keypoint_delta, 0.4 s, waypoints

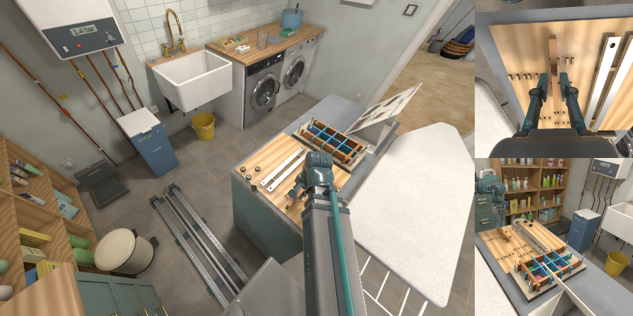R 267 687 340, 0 100 0, -68 0 73, 20. Base. Camera 1613, 0 79 62, 100 0 0

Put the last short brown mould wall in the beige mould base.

R500534502500500500500500499
